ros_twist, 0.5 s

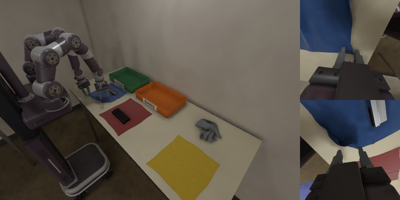R 387 -67 67, 0 0 -100, 96 -27 0, 51. L 320 136 29, 4 -1 -100, -100 0 -4, 30. Base. Camera 32 -1020 760, 53 58 -62, 73 -69 -3

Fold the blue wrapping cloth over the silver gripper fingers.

right_twist: {linear: {x: -0.001, y: 0.003, z: -0.008}, angular: {x: 0.01, y: 0.00, z: -0.61}}
right_gripper: {position: 0.042}
left_twist: {linear: {x: 0.000, y: 0.001, z: -0.015}, angular: {x: 0.01, y: -0.02, z: 0.00}}
left_gripper: {position: 0.033}
cmd_vel: {linear: {x: 0.000, y: 0.000}, angular: {z: 0.000}}
